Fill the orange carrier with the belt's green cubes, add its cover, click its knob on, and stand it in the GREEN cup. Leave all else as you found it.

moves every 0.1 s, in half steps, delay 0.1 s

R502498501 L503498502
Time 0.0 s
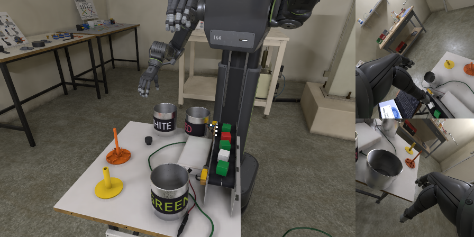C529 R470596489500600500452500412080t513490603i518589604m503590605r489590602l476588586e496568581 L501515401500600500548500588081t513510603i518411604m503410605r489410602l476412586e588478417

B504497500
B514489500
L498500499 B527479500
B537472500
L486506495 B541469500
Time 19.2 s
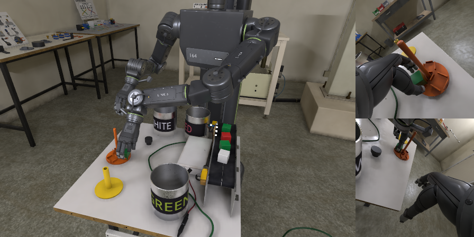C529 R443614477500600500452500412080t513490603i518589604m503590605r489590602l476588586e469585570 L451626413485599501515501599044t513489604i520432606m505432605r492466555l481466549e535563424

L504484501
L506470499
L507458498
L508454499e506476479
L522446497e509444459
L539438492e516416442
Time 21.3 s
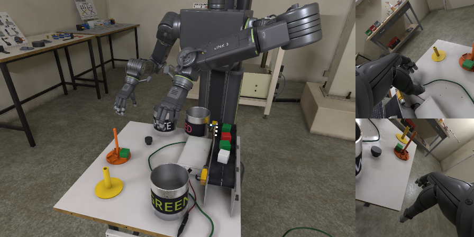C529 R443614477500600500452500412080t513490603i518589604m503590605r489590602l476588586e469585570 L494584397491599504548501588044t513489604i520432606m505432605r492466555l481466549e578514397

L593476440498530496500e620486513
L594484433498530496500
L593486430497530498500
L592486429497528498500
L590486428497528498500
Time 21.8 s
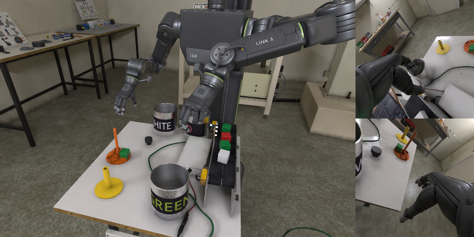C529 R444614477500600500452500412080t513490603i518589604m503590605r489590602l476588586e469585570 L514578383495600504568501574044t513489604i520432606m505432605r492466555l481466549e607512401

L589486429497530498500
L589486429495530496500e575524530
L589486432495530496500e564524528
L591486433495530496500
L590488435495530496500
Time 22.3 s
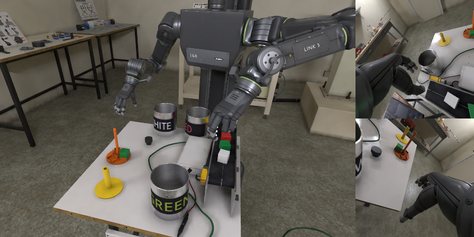C529 R444614477500600500452500412080t513490603i518589604m503590605r489590602l476588586e469585570 L531576369497600503580501559044t513489604i520432606m505432605r492466555l481466549e621515406

L591488433495530496500
L592488432495530496500
L588488434497528498500
L562492454497522498500
L533494477498512499500
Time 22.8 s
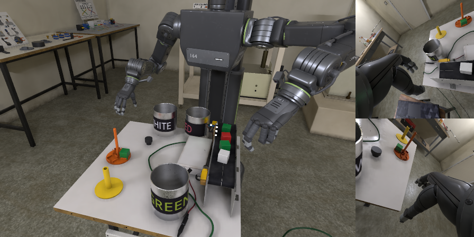C529 R444614477500600500452500412080t513490603i518589604m503590605r489590602l476588586e469585570 L551574355499600501591500541044t513489604i520432606m505432605r492466555l481466549e629520410

hold
hold
hold
hold
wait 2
L498498503
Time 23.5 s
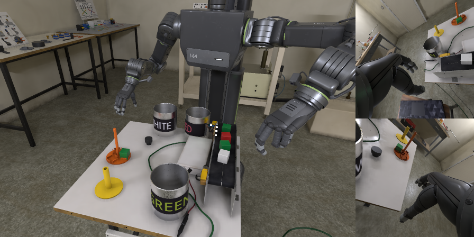C529 R444614477500600500452500412080t513490603i518589604m503590605r489590602l476588586e469585570 L555573352500600500593500536044t513489604i520432606m505432605r492466555l481466549e629521410

hold
hold
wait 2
Rr500499500
Ri501500500m501500500r500483501l501493503
Ri502500500r501456489l503469505
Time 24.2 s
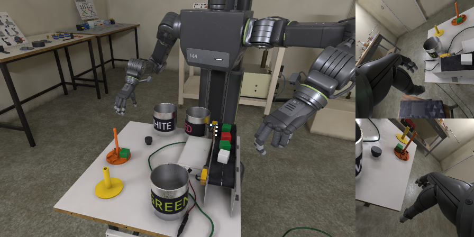C529 R444614477500600500452500412080t513490603i518589604m503590605r489589602l476588586e469585570 L554573352500600500593500536044t513489604i520432606m505432605r492466555l481466549e629521410

Rm502500500r502448464l506449488
Rr502466456l505455464
Rr501489467l504479461
Rl500498477
Rr500500496l500501495
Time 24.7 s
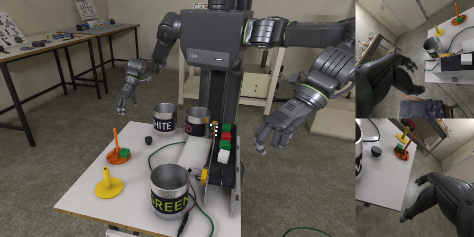C529 R444614477500600500452500412080t513490603i520589604m505590605r491534558l482532554e469585570 L554573352500600500593500536044t513489604i520432606m505432605r492466555l481466549e629521410

R498496499t500502501i500495501m500497500l500500498
R492476484500492500500t500508501i500489501m500492500r500500499e447482490
R484454465500486500500t500511501i500486501m500488500e396462481
R473440452500480500500t500512500i500488500m500488500e359436471
R467434447500478500500t500512500i500490500m500488500e353420462
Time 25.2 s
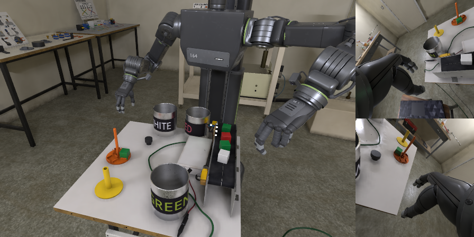C529 R442609474500600500456500410066t513499605i520576606m505580605r491534555l482533550e462583568 L555573352500600500593500536044t513489604i520432606m505432605r492466555l481466549e629520410

R465432446500478500500t500506500i500496500m500490500e361406458
R467430445498478499500t500507500i500497500m500495500e372394453
R469430444498478499500t500504500i500499500m500499500e392396451
R477432445498476499500t500508500i500496500m500498500r500500499l501500499e417416447
R504438448498470499500t500501500i500499500m500499500r501500500l501500500
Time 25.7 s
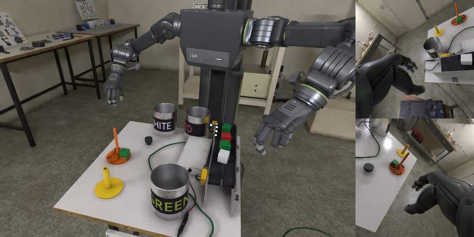C529 R435595462500600501471501404046t513510604i520569606m505569605r491534555l482533550e434564559 L554573352500600500593500536044t513489604i520432606m505432605r492466555l481466549e629520410

R536448452498464496500t500506499i500497499m500496499r500500499l500500499
R559456455498458496500t500498500i500501500m500499500r500500501l500501500e471494435
R568460454499454494500e471496433
R569460452499454494500m500501500l500500501e473494427
R569460455499454494500m500501500e477496425
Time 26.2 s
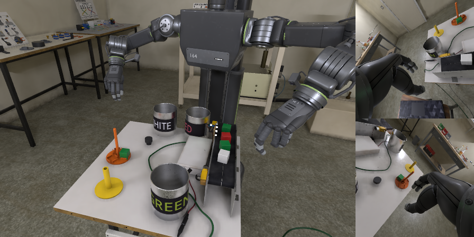C529 R443585451502600501498501400043t513512604i520567606m505567605r492534556l482533550e424557546 L554573352500600500593500536044t513489604i520432606m505432605r492466555l481466549e629520410

R569460455498454493500e481496423
R573464457498454493500e484496422
R582474464499458494500e488496420
R595488471501462496500e492498421
R607500475501464496500e496500419
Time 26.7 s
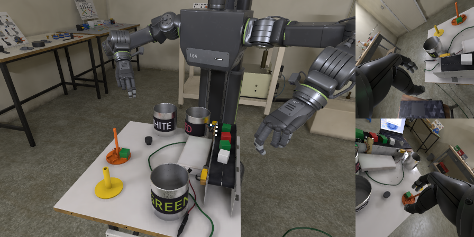C529 R458578442505600503529501404044t513511604i520568606m505568605r492534556l482533550e420556530 L554573352500600500593500536044t513489604i520432606m505432605r492466555l481466549e629520410

R613504477501466496500e500498414
R613506480501466496500e504496412
R613504480501466496500e507492408
R613504480501466496500e511490406
R613504480501466496500e519494402
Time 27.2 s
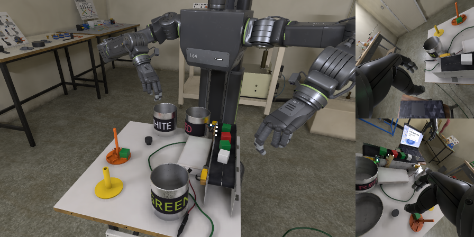C529 R481579438506600506551502414044t513511604i520568606m505568605r492534556l482533550e420555513 L554573352500600500593500536044t513489604i520432606m505432605r492466555l481466549e629520410

R612506482501464496500e528498401
R612508482502464497500e534498398
R610508481502466497500e540498400
R610508481501466496500 L500498503
R609508482501466496500
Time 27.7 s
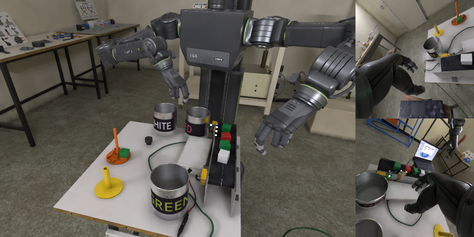C529 R503581433506599509570502429044t513511604i520568606m505568605r492534556l482533550e426554492 L554573352500600500593500536044t513489604i520432606m505432605r492466555l481466549e629520410

R608506484501466496500
R608504484501468496500
R607504481501468496500
R609502479501468496500
R609502479501466496500e582490422
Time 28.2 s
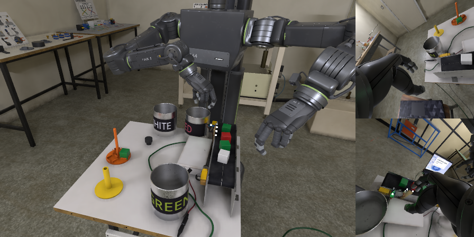C529 R526583429506599513585502448044t513511604i520568606m505568605r492534556l482533551e439556474 L555573352500600500593500536044t513489604i520432606m505432605r492466555l481466549e629520410

R609500479501466496500e580474425
R603502483500468497500
R573500490500478497500
R540498497
hold
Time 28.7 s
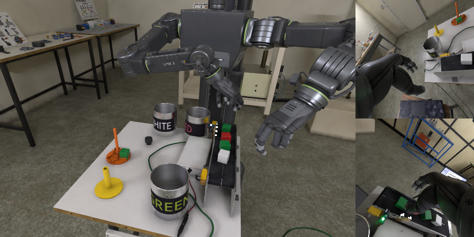C529 R546583425504599515595501468044t513511604i520568606m505568605r492534556l482533551e457553458 L555573352500600500593500536044t513489604i520432606m505432605r492466555l481466549e629520410

hold
hold
hold
hold
hold
hold
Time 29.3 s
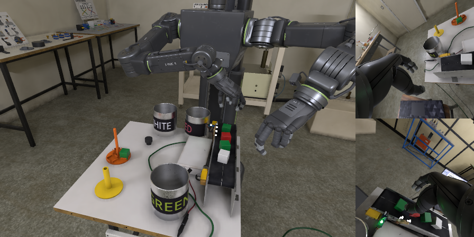C529 R547583425505599515595500468044t513511604i520568606m505568605r492534556l482533551e457553458 L555573352500600500593500536044t513489604i520432606m505432605r492466555l481466549e629520410

hold
R499526504
R499554504
R499576504
R500576503
R502554504
hold
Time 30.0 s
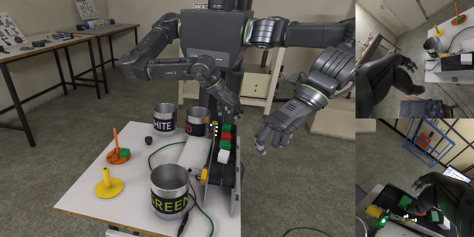C529 R547593425505599515595500468044t513511604i520568606m505568605r492534556l482533551e457559461 L555573352500600500593500536044t513489604i520432606m505432605r492466555l481466549e629520410

hold
hold
hold
R498512499
R500522497
R501530496
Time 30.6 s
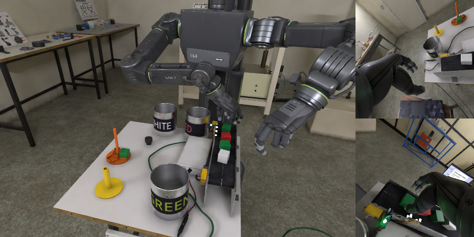C529 R547597426505599515595500468044t513511604i520568606m505568605r492534556l482533551e458561461 L555573352500600500593500536044t513489604i520432606m505432605r492466555l481466549e629520410

R501528498
R500528500
R499526502
R498518503
hold
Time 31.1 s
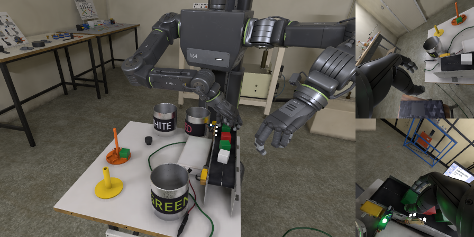C529 R547604425505599515595500468044t513511604i520568606m505568605r492534556l482533551e459564462 L555573352500600500593500536044t513489604i520432606m505432605r492466555l481466549e629520410

hold
hold
R500498503t500503500i500497500m500497500
Rt500505500i500495500m500495500
Rt500505500i500495500m500495500
Rt500505500i500494500m500495500
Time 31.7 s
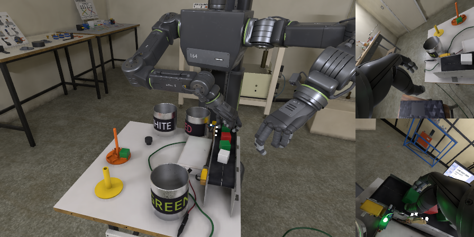C529 R547605425505599515595500468039t513513604i520565606m505565605r492534556l482533551e459564463 L555573352500600500593500536044t513489604i520432606m505432605r492466555l481466549e629520410

Rt500504500i500494500m500495500
Rt500504500i500494500m500495500
Rt500504500i500494500m500495500
Rt500499500i500499500m500495500
Rt500504499i500497499m500499499r500500499l500500499
